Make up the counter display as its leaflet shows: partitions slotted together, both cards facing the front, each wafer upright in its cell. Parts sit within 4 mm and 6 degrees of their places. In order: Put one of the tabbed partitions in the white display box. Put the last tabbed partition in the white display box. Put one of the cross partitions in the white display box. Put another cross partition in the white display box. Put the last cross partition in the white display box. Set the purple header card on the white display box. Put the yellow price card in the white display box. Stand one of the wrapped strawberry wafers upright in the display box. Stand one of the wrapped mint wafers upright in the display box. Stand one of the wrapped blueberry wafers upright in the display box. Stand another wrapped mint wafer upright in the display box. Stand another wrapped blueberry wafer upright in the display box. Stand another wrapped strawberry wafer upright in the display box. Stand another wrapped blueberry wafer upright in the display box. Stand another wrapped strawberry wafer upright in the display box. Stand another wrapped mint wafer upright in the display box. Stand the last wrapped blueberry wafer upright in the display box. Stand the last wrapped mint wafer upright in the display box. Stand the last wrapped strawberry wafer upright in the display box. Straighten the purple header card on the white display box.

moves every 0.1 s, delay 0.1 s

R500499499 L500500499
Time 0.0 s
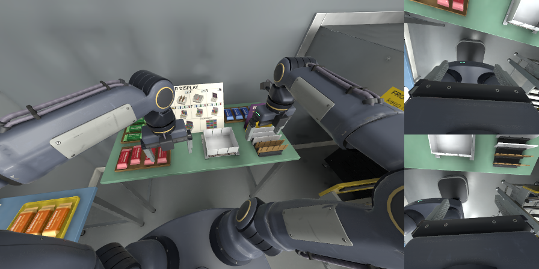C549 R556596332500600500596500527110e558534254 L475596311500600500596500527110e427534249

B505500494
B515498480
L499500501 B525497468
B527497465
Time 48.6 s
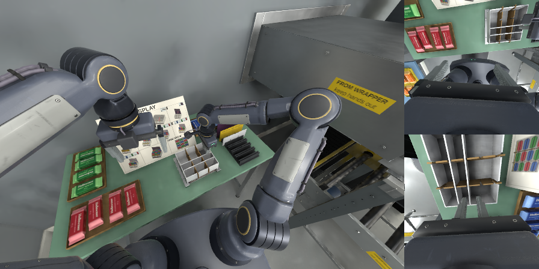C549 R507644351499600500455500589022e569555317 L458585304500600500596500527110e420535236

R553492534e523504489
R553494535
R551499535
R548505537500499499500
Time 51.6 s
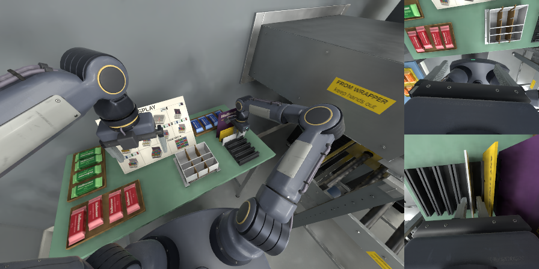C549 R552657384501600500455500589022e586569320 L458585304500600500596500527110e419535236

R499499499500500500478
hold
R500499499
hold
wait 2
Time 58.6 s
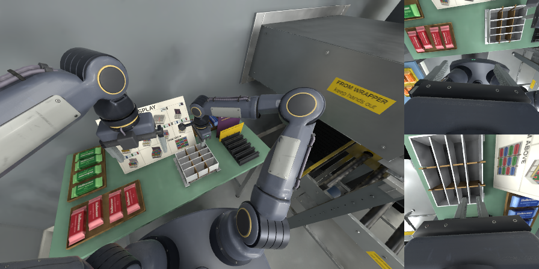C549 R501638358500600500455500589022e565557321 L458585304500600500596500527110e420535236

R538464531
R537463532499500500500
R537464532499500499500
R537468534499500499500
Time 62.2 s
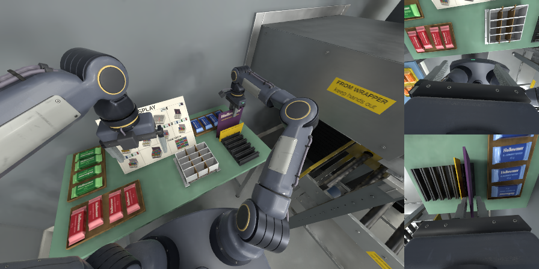C549 R543629400500600500455500589022e574569328 L458585304500600500596500527110e419535236

hold
hold
hold
R500497499
R500488499
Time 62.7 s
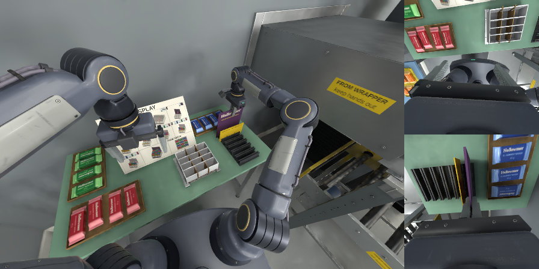C549 R543629400500600500455500589002e574569328 L458585304500600500596500527110e419535236

R499477499
R499468499
R499464498
R495463495
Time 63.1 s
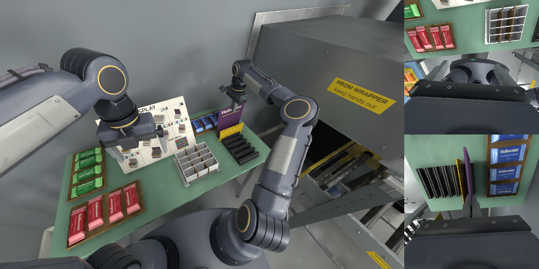C549 R543622400500600500455500589002e572567327 L458585304500600500596500527110e419535236

R489467490
R477478482e495491493
R466489474e499489490
R462497470e499488489
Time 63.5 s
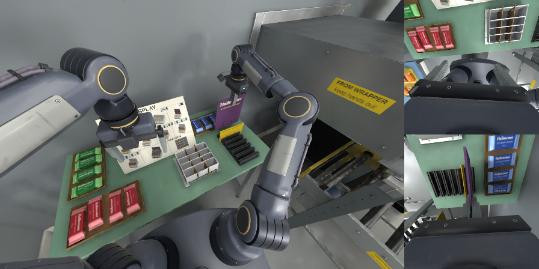C549 R538607396500600500455500589002e568563325 L458585304500600500596500527110e419535236

R460500468e497488489
R459502468e495490491
R459502468e493491493
R460502469e492493496
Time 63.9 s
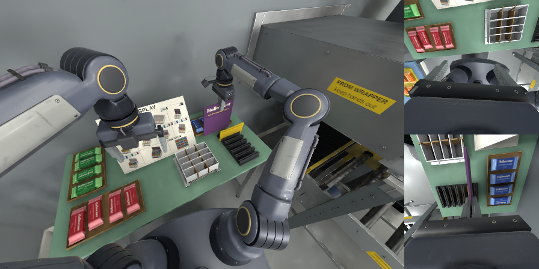C549 R521607383500600500455500589002e567557321 L458584304500600500596500527110e420535236

R460502469e490494498
R461502468e488495499
R461502469e487496500
R464501471e486497501
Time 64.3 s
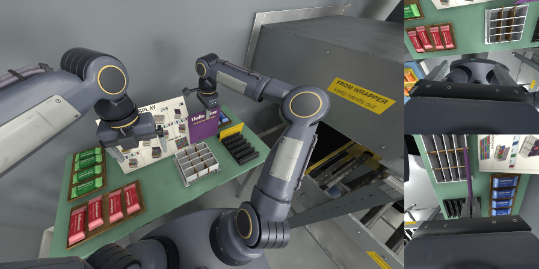C549 R503608370500600500455500589002e563554319 L458585304500600500596500527110e420535236

R468501474e486498502
R475501480e488500502
R484501488e492500502
R493500494e497500502
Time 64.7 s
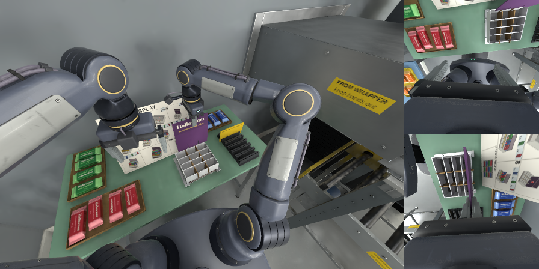C549 R489609359500600500455500589002e557553320 L458584304500600500596500527110e420535236

Re500500501
hold
hold
R500499499
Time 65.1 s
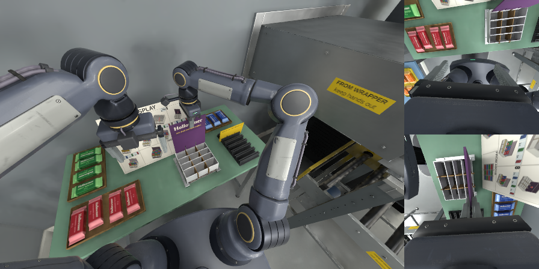C549 R487609358500600500455500589002e556553320 L458585304500600500596500527110e420535236

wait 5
R501500499
hold
hold
hold
R500504498
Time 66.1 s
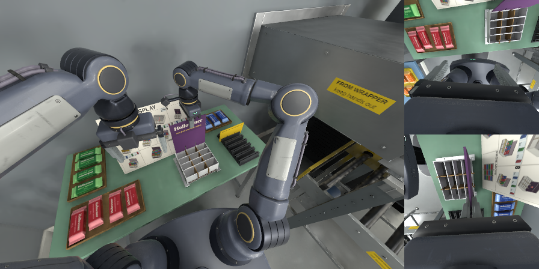C549 R487609358500600500455500589002e556553320 L458585304500600500596500527110e420535236

R500510498
R501514498
R500516499500500501500
R500519499
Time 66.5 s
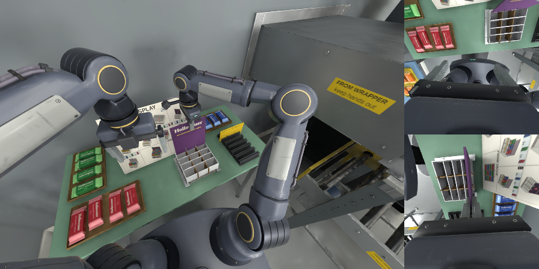C549 R487613358500600500455500589002e556554320 L458585304500600500596500527110e420535236

R501522499
R501523499
R500522499
R500517499
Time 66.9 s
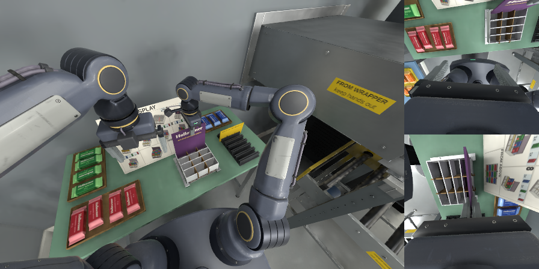C549 R487623357499600500455500589002e557555322 L458585304500600500596500527110e420535236

R500511499
R500505499
hold
hold
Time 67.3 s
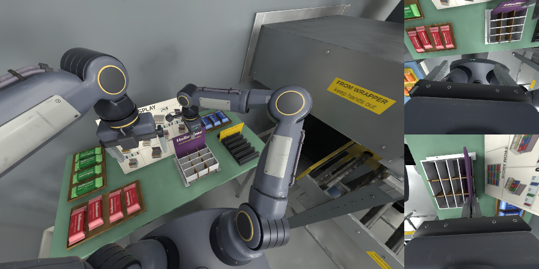C549 R487629357499600500455500589002e557557324 L458585304500600500596500527110e420535236

R501499499501500500520
hold
R500499499500500500500
hold
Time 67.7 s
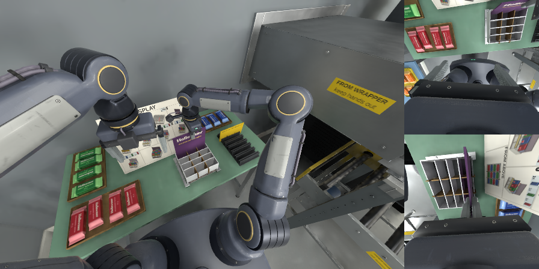C549 R488629357499600500455499589003e557556323 L458585304500600500596500527110e420535236

hold
hold
R500497499 L499501498500500500460
R500487499 L491510497497499499460
R500475499 L482521497494498497460
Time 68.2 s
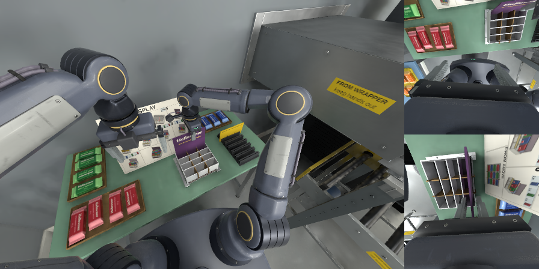C549 R487628358499600500455500589022e557557323 L458585304500600500596500527110e420535236

R500469499e500496495 L472533496490497495500
R501470499 L465541495488497494462
R508479503 L461546494487497494500
R516489508 L461546494486497494500
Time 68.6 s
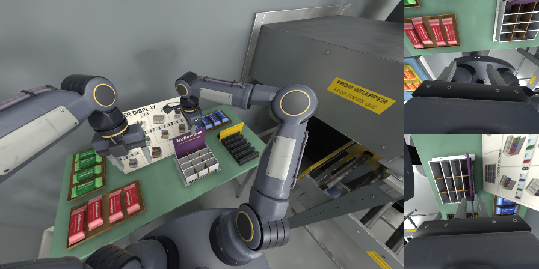C549 R487618358499600500455499589022e557554321 L448596303506599488595498530073e419536236

R530494515 L461547494486496494500
R541497521 L460547494486496495500
R547502524 L461545494486497495500
R550509526 L459546495486497495500
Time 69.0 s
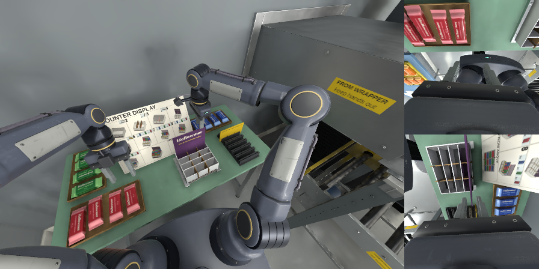C549 R500613364499600500455500589022e563553318 L429620300517592465593496536056e418537247

R548517526e520509500 L460545495486497496500
R546524526e519512504 L460545494486497496500
R544528525e517513506 L463542495487498496500
R544529525e515515507 L467537495488498497500
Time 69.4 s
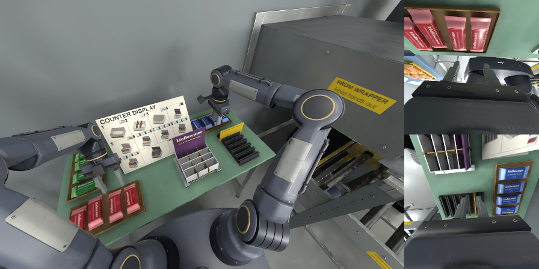C549 R520620376499600500455500589022e572556317 L411640298527580447591497542056e412545269

R543528524e514516508 L476527496492498498500
R540525523501500499500e512517509 L486516498495499499500
R535521519 L493507498
R527516515
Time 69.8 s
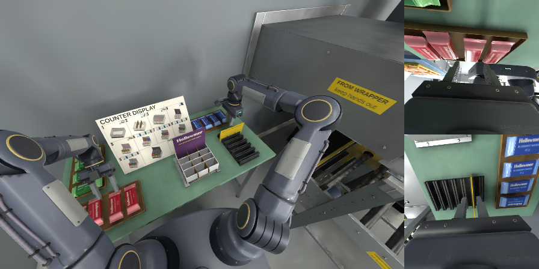C549 R539633387500600500455500589022e579563320 L400653297532571437590500544056e405556282

R517509509
R509505504
R503501501
hold
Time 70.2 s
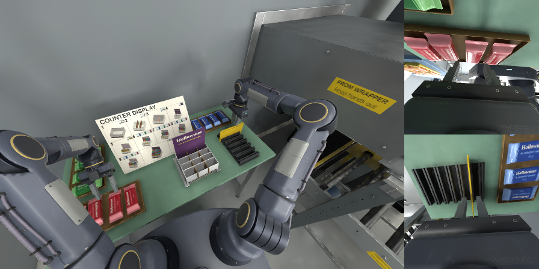C549 R548638392500600500455500589022e581567321 L399653296531571437590500544056e405557282

R500499499
hold
hold
R500507499
R500514499
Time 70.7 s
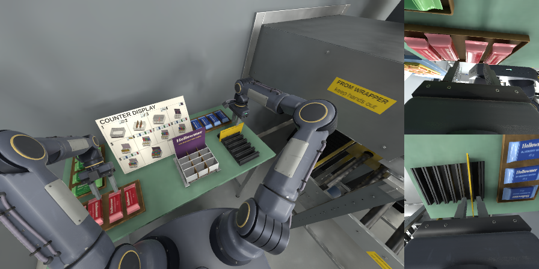C549 R548638392500600501455499589022e581567322 L399653296531571437590500544056e405557282

R500518499
R500518499
R500515499500500500500
R500511498
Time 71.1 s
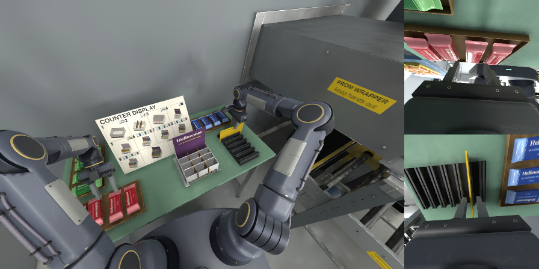C549 R548647392500600500455500589022e582569323 L399653296531571437590500544056e405557282

R500506499
hold
hold
R500498499500500500478
hold
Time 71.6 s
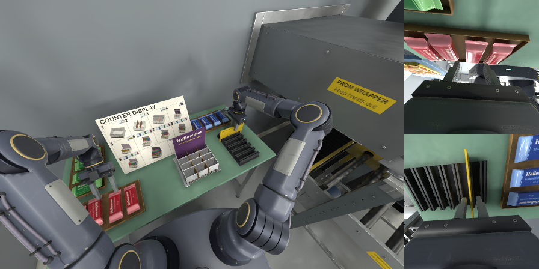C549 R548649392500600500455500589022e582570324 L399653296531571437590500544056e405557282

hold
hold
hold
hold
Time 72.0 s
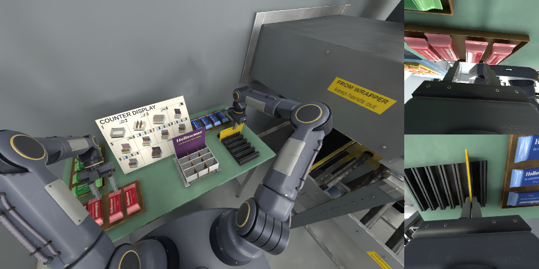C549 R548649392500600500455500589002e582570324 L399653296531571437590500544056e405557282

R500498499
R500488499
R499475499
R499465499
R499462497
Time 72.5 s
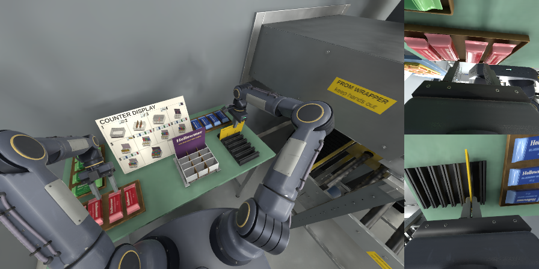C549 R548644392500600500455500589002e581568323 L399653296531571437590500544056e405557282

R494463490e497488492
R488468482
R480481469
R472493459
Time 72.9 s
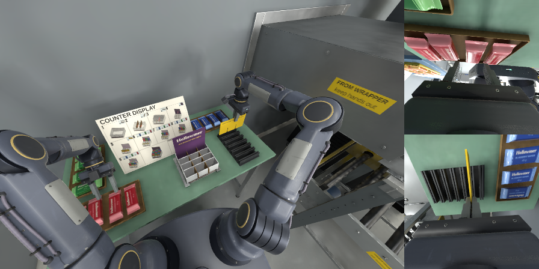C549 R545628388500600500455500589002e580562318 L399653296531571437590500544056e405557282

R470500455
R469501454
R469502454
R470502454
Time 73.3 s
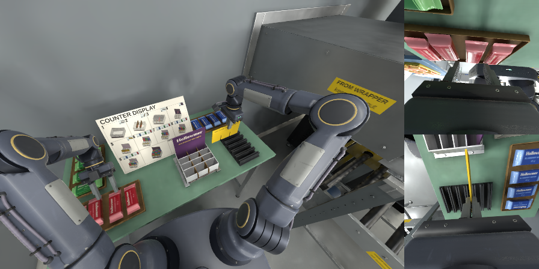C549 R532627370500600501455500589002e579553308 L399653296531571437590500544056e405557283

R470502455
R469502455e494492490
R469502455
R471502456
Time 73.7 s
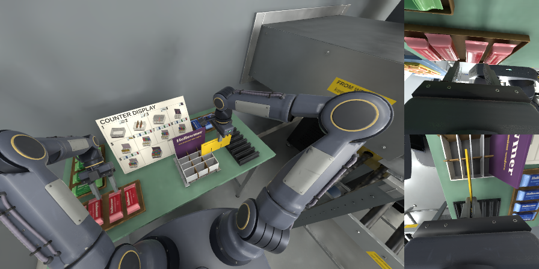C549 R519628350500600501455500589002e576547301 L399653297531571437590500544056e405557283

R472501458
R474501460
R480501470
R488501482
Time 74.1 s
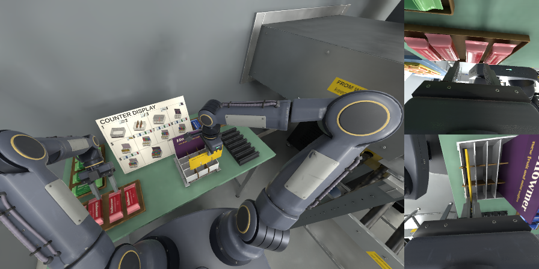C549 R508629334500600500455500589002e572544298 L399653297531571437590500544056e405557283

R495500491
hold
R500499499
hold
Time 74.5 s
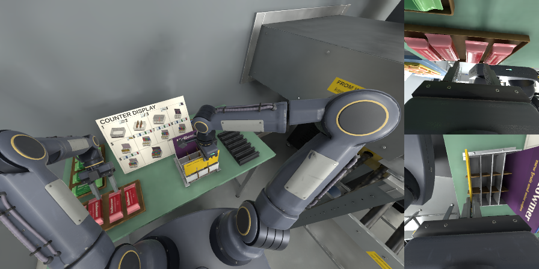C549 R503630327500600500455500589002e570544299 L399653297531571437590500544056e405557283

hold
hold
R501504499
R502509499
R501511499
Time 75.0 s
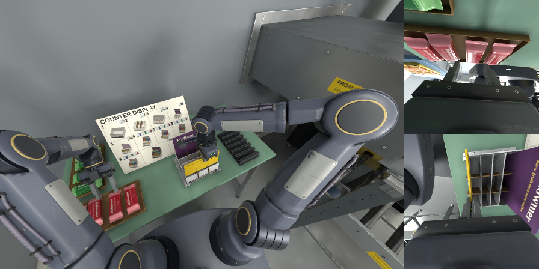C549 R503631327500600500455500589002e570544299 L399653297531571437590500544056e405557283

R501511499
R501514499
R500517499
R500520499
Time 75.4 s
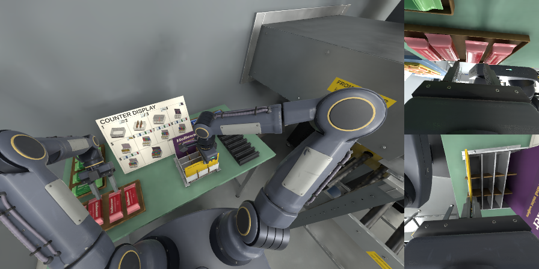C549 R503637327500600500455500589002e570545302 L399653297531571437590500544056e405557283

R500520499
R501519500
R501518499e499508514
R501514499e499507512
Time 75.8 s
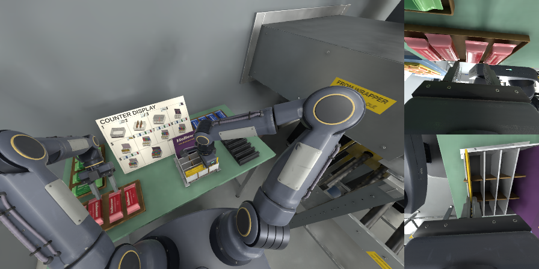C549 R503646327500600500455500589002e569548308 L399653297531571437590500544056e405557283

R500509499
R500504499
hold
hold
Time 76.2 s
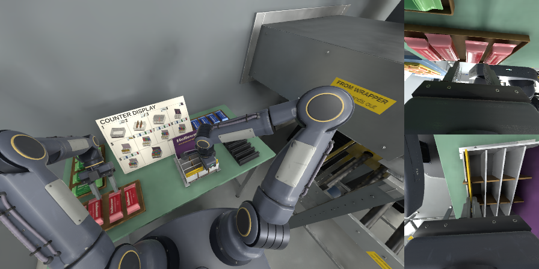C549 R503650327500600500454500589002e568550312 L399653297531571437590500544056e405557283

R501499499500501500500 L502508501
L503517502
L502521501500501500500
L501521500500501500500
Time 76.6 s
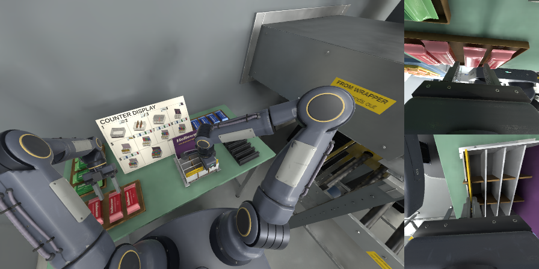C549 R503649327500600500455500589002e568550311 L400658297531571437590500544056e405559285

L501518499
R500500499500500500520 L501513499500500500485
L501507499
hold
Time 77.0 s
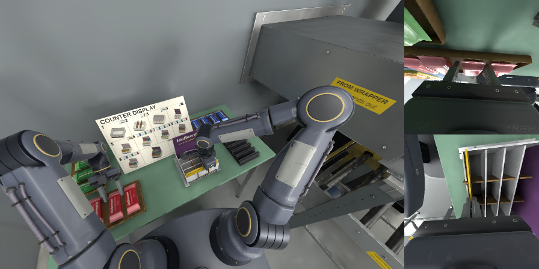C549 R503650327500600500455500589002e568550311 L400666297531570436590500543056e403564289

hold
L500500499
hold
R501497500 L500497499
R501484500 L500484500500500500490
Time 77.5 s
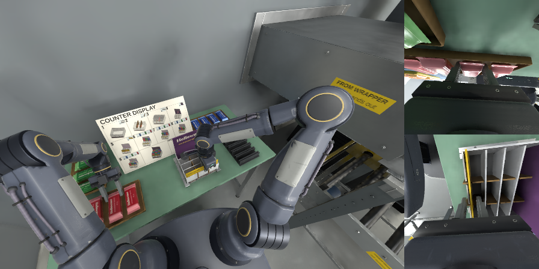C549 R503650327500600500455500589022e568550312 L400666297531570436590500543049e403564289

R501471500500501501535 L502471500501500500500
R503476503500505503500 L508473502503500502500
R505488508500512506500 L517479507506500504500
R507494515499520510500 L529478514511500506500
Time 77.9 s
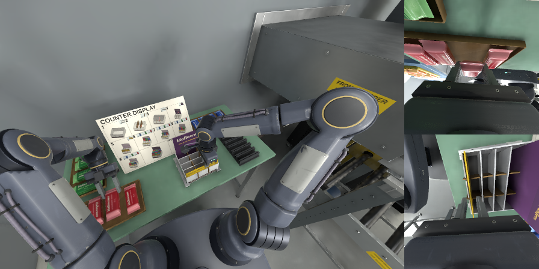C549 R504640329497600500461499592022e570547305 L402656299529573439590500543049e406558285

R510494520498527512500 L538474519516500509500
R511494522497531514500 L544471521519499510500
R511495523496533515500 L547470523521499511500
R510496523495533514500 L547471524521500511500
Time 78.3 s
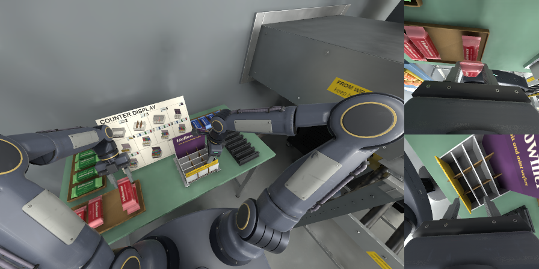C549 R507638338478598501502499600057e575544296 L419645307518590459590502544049e415545272

R510496523493533514500 L547471525522500511500
R509497523492533514500 L547471526524500512500
R509497522491531514500e510505499 L546472526525500513500
R509498521490531514500 L547473527526500513500
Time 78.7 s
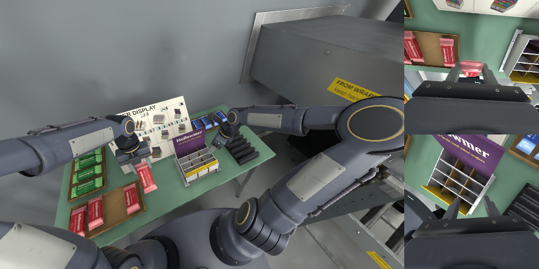C549 R512637348460591507549515586057e577544292 L440632319500600493589503545049e423537257

R509498522489531514500 L548475529528500514500
R508499522487531513500 L549478531530500515500
R508499522486530513500 L549482531530500515500
R508500522485530513500 L545484529528501513500
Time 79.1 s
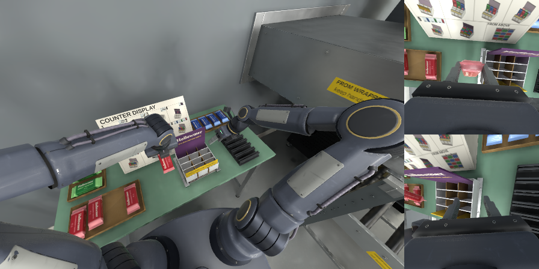C549 R515636358446583513576541550057e581546293 L461622332478591535589504546049e431534253

R508501522485531513500 L539487524524501510500
R507501521485529512500 L524491516516501507500
R507501522484529512500 L514495509510500504500
R506503522483529512500 L505497503504500502500
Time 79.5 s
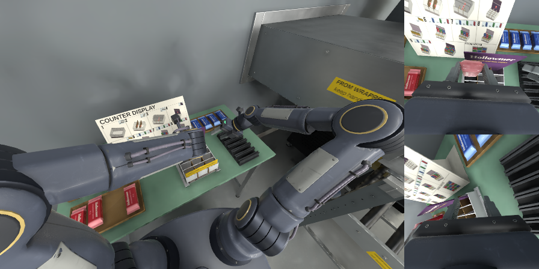C549 R519637369438576521577563500057e583550297 L476617341468572561589502545049e447534257

R506504522482529512500 L500499500501500501500
R507504524482529512500
R507504524482528511500
R508506525481529511500
